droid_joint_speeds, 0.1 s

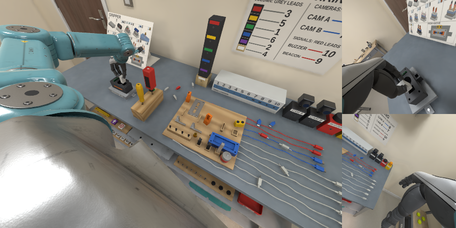R joints 109 93 -66 115 -88 91 -158, 369 -449 405, 0 0 -100, 100 0 0, 96, tips 15 -12 123, 21 106 124, 4 106 125. L joints 74 88 -88 88 53 -83 112, 339 679 127, 0 2 -100, 23 -97 -2, 11, tips 15 -33 124, 21 -59 125, 4 -59 125. Torso joints 381. Base. Head 45 52. Camera 98 53 570, 43 43 -79, 71 -71 0

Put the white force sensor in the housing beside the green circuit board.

[0.00, 0.00, 0.00, 0.00, 0.00, 0.00, 0.00, 0.00, 0.000, 0.000, 0.000, 0.000, 0.000, 0.000, 0.000, 0.000, 0.000, -0.01, -0.04, -0.01, -0.08, 0.03, 0.02, -0.05, 1.00, 0.000, 0.000, 0.000, 0.000, 0.000, 0.000, 0.000, 0.000, 0.000, 0.000, 0.000, 0.000, 0.00, 0.00, 0.00]
